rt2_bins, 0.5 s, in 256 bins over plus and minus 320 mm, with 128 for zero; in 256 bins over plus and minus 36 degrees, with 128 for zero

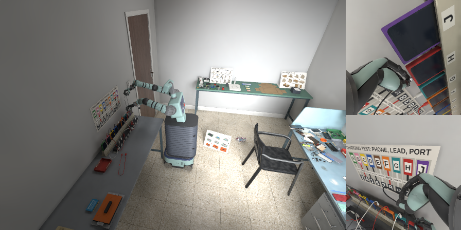R 644 171 1201, -4 72 -70, 100 6 0, 0, tips 15 32 90, 17 42 91, 5 37 54. L 689 119 953, 15 94 -31, -99 15 -3, 0, tips 11 -33 103, 19 -45 105, 0 -46 106. Base. Camera -266 1883 2147, 16 -82 -55, -98 -19 -1

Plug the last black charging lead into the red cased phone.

0 128 128 128 128 128 128 254 128 128 128 128 128 128 128 128 128 128 128 131 128 128 128 255 128 128 128 128 128 128 128 128 128 128 128 128
